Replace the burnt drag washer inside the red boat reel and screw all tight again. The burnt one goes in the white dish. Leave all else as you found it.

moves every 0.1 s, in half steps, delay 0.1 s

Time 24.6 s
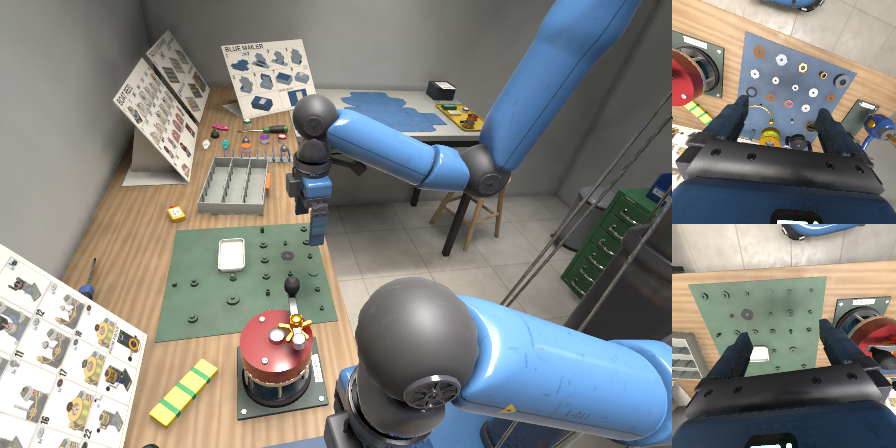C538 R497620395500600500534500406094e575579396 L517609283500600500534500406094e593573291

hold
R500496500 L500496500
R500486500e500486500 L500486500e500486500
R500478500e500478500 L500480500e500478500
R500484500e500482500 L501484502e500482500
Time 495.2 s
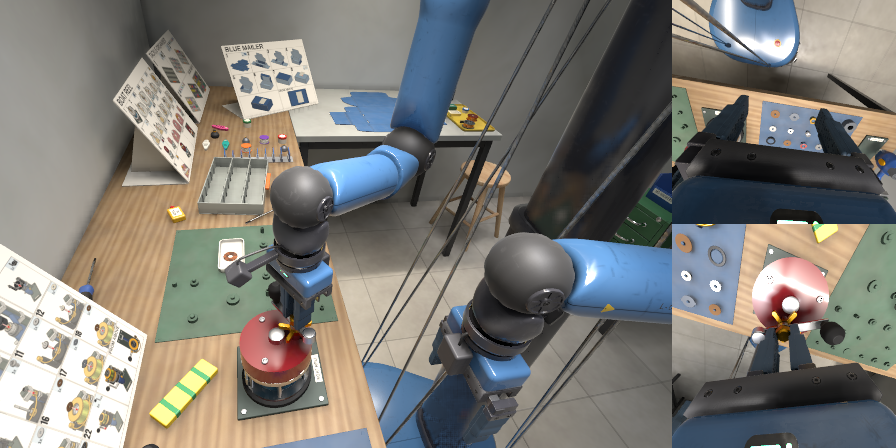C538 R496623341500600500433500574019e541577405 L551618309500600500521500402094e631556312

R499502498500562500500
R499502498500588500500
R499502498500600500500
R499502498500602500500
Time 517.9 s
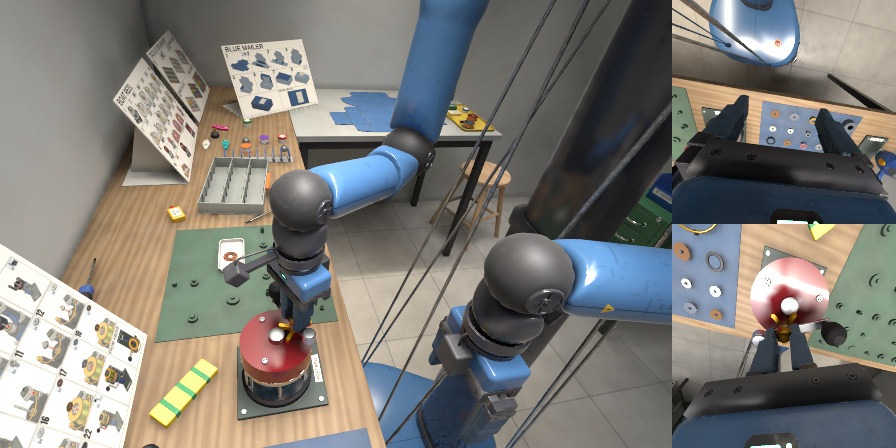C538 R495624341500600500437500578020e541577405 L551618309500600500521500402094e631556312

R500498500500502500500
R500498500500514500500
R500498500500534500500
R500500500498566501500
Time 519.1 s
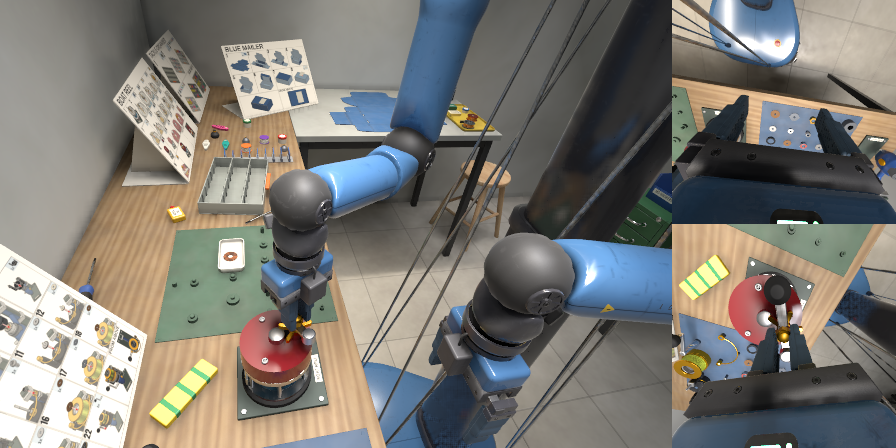C538 R495624341500600500580500560019e541577405 L551618309500600500521500402094e631556312

R499500498500608500500
R499500498500608500500
R499500498500608500500
R499500498500608500500
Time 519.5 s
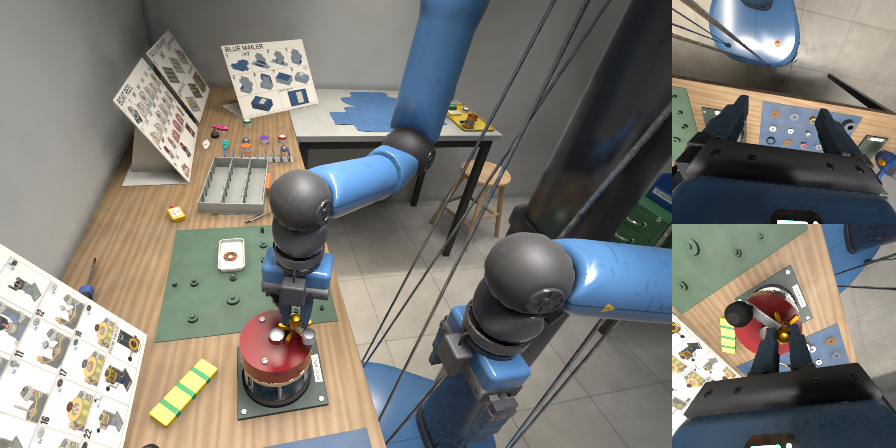C538 R495624341500600500598500481019e541577405 L551618309500600500521500402094e631556312

R499500498498608501500
R499500498498608501500
R499500498500608500500
R499500498500608500500
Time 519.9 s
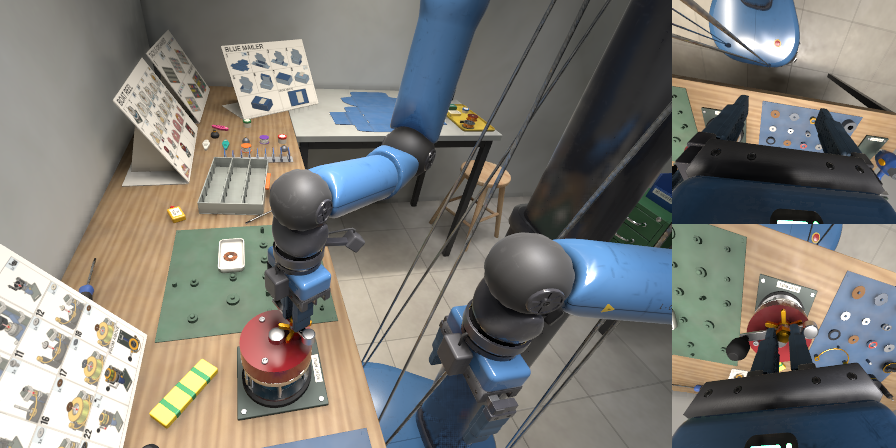C538 R496624341500600500553500415019e541577405 L551618309500600500521500402094e631556312

R499500498501608502500
R499500498501608502500
R499500498500610500500
R499500498498608501500
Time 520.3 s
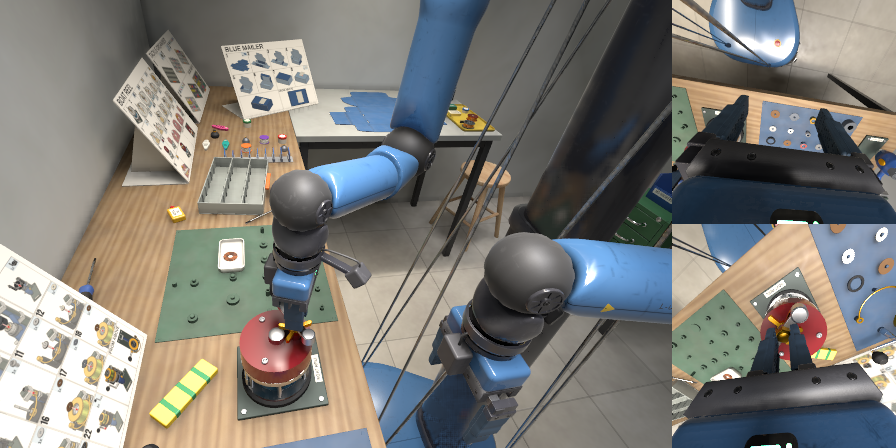C538 R496624341500600500473500404019e541577405 L551618309500600500521500402094e631556312

R499500498498608501500
R499500498500608500500
R500500500500604500500
R500500500501578502500
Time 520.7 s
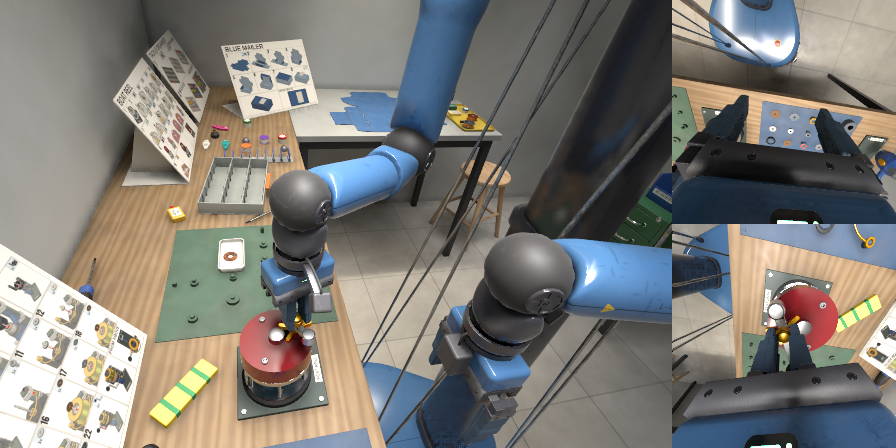C538 R496624341500600500407500463019e541577405 L551618309500600500521500402094e631556312

R500498500501548502500
R500498500500522500500
hold
hold
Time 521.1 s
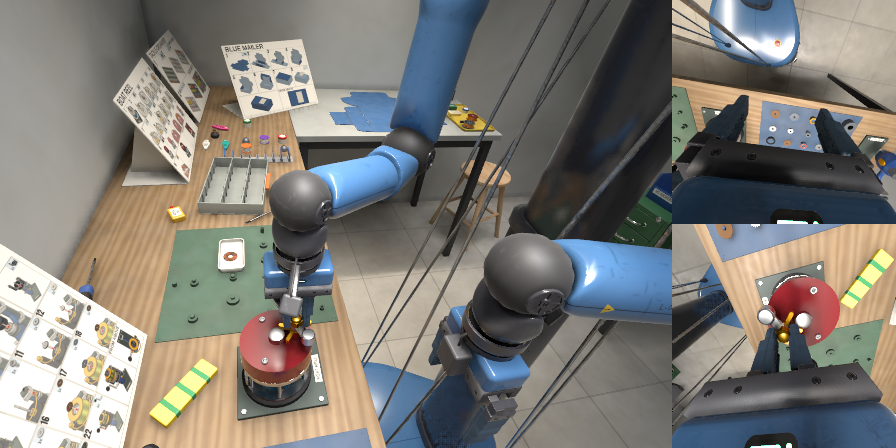C538 R495624341500600500401500484019e541577405 L551618309500600500521500402094e631556312

R500498500500500500500
hold
R500498500500500500515
R500498500500500500507
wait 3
R500500500
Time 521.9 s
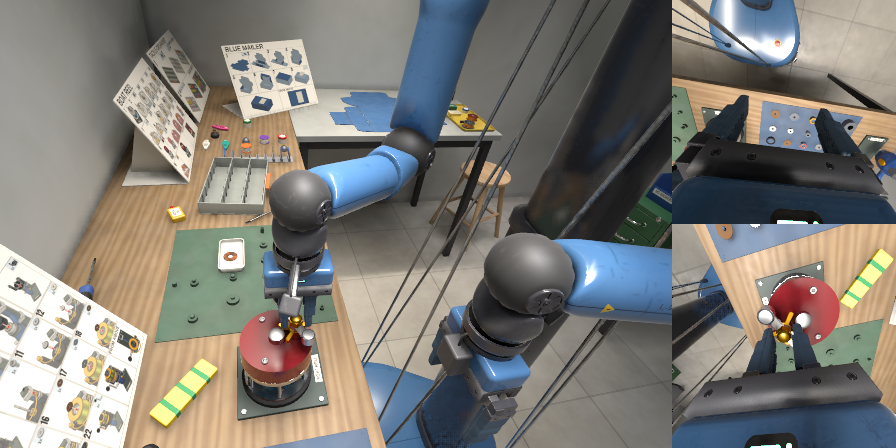C538 R495624340500600500401500484026e541577405 L551618309500600500521500402094e631556312

R500496500500492500500
R500490500500478500500
R500488500500450500500
R500492500500418500500
